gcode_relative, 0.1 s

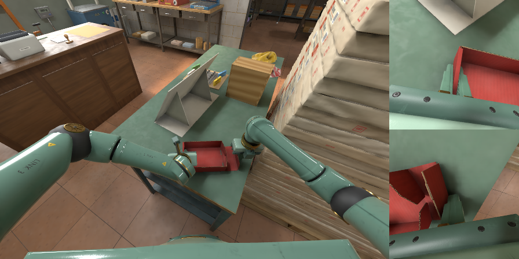R 432 -209 17, 0 9 -100, 0 -100 -9, 0. L 470 37 19, 72 1 -69, 1 -100 0, 7. Base. Head -2 50. Camera 127 -3 590, 64 -2 -77, -3 -100 0

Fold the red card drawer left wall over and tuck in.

T1 G91 G1 X0.0 Y1.2 Z4.4 A2.2 B0.2 C0.0 S0.0
T2 G91 G1 X0.0 Y0.0 Z0.0 A0.0 B0.0 C0.0 S6.8
